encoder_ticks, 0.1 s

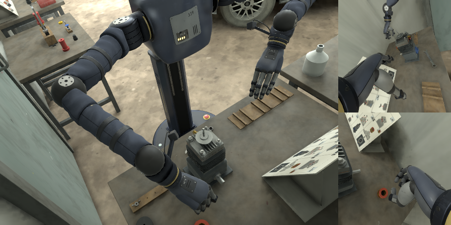R joints 98 57 -113 80 112 -40 -23, 627 -327 178, 0 0 -100, 80 59 0, 8, tips 18 30 106, 18 63 108, 6 43 74, -9 40 66, -22 40 59. L joints 85 57 -87 126 84 -44 9, 440 75 248, 4 -19 -98, -47 87 -18, 96, tips 15 14 122, 21 -109 123, 4 -109 124, -13 -109 121, -28 -107 100. Torso joints 689. Base. Camera 896 -456 894, -63 25 -74, 52 84 -16
3164,2695,766,2957,3317,1590,1784,8,18,30,106,18,63,108,6,43,74,-9,40,66,-22,40,59,3018,2695,1063,3479,3002,1551,2155,96,15,14,122,21,-109,123,4,-109,124,-13,-109,121,-28,-107,100,689,0,0,2048

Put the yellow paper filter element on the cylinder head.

3089,2656,800,2847,3405,1585,1633,8,17,30,107,18,64,108,6,43,74,-9,40,66,-21,39,59,3013,2695,1060,3478,2997,1555,2154,96,15,15,122,21,-108,123,4,-109,124,-13,-110,121,-28,-107,99,693,0,0,2048
